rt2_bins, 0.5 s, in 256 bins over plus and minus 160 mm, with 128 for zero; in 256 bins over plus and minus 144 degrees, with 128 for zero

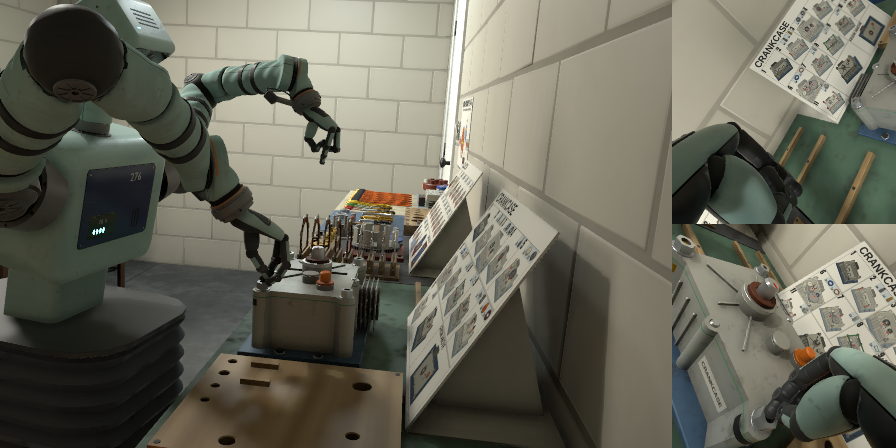R 400 -32 984, 0 0 -100, 85 53 0, 0, tips 11 47 99, 18 39 101, 2 45 104. L 363 360 1141, 0 0 -100, -98 20 0, 0, tips 18 -37 67, 14 -40 105, 5 -37 62. Camera 741 -872 1241, -26 95 -18, 96 28 6

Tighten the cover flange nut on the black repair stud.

0 128 129 130 128 128 128 183 128 120 128 128 135 128 128 136 128 128 129 128 128 128 128 255 128 128 128 128 128 128 128 128 128
